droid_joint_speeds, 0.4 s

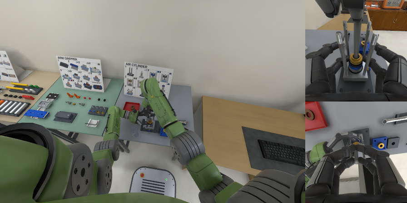R joints -35 1 74 28 134 129 -93, 477 79 183, 0 0 -100, -14 -99 0, 0, tips 18 -6 144, 18 5 143, -18 11 146, -18 -11 146. L joints 19 1 27 47 117 -130 26, 459 84 97, 0 -97 -26, -100 0 0, 73, tips 18 44 147, 18 -44 147, -18 -22 146, -18 22 147. Torso joints 814. Base. Camera 106 12 831, 58 8 -81, 14 -99 0

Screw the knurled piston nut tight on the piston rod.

[0.02, -0.10, -0.13, 0.34, -0.14, 0.20, 1.36, 0.82, 0.000, -0.032, 0.010, 0.000, 0.040, 0.013, 0.000, 0.049, 0.015, 0.000, -0.049, 0.015, 0.00, 0.00, 0.00, 0.00, 0.00, 0.00, 0.00, 0.42, 0.000, 0.000, 0.000, 0.000, 0.000, 0.000, 0.000, 0.000, 0.000, 0.000, 0.000, 0.000, 0.000, 0.000, 0.000, 0.000]
